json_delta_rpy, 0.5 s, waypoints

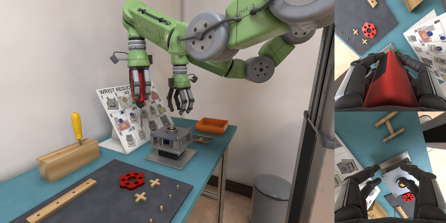R 367 -81 167, 0 -1 -100, -89 45 0, 45, tips 18 -31 146, 18 30 146, -18 30 146, -18 -30 146. L 439 90 251, -1 0 -100, 77 -64 -1, 21, tips 20 19 145, 18 -18 146, -18 -15 145, -18 17 146. Base. Camera 47 582 350, 48 -84 -25, -87 -50 -2

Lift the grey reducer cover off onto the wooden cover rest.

{"right": {"position": {"x": -6.0, "y": 82.8, "z": -22.8}, "rotation": {"roll": 0.5, "pitch": 0.0, "yaw": -18.3}, "grip": 0.38, "thumb": {"thumb_x": 0.0, "thumb_y": -0.9, "thumb_z": 0.2}, "index": {"index_x": 0.0, "index_y": 2.0, "index_z": 0.0}, "middle": {"middle_x": 0.0, "middle_y": 2.0, "middle_z": 0.0}, "ring": {"ring_x": 0.0, "ring_y": -2.0, "ring_z": 0.0}}, "left": {"position": {"x": 86.1, "y": 95.1, "z": 0.8}, "rotation": {"roll": 0.0, "pitch": -0.2, "yaw": -2.6}, "grip": 0.05, "thumb": {"thumb_x": -1.2, "thumb_y": -29.6, "thumb_z": -15.8}, "index": {"index_x": 0.0, "index_y": 44.0, "index_z": -28.2}, "middle": {"middle_x": 0.0, "middle_y": 41.4, "middle_z": -28.6}, "ring": {"ring_x": 0.0, "ring_y": -43.0, "ring_z": -28.9}}, "base": {"forward": 0.2, "left": -0.1, "turn_left": 0.0}}
